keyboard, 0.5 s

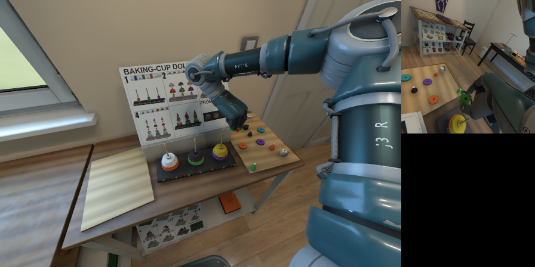R 126 312 385, 19 97 13, 78 -7 -62, 10, tips 15 29 125, 15 63 126, 7 44 67, -10 42 59, -21 41 54. Base. Head -14 43. Camera 1281, 0 69 73, 100 0 0

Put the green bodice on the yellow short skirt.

> a38 f7 s8 e5 x10
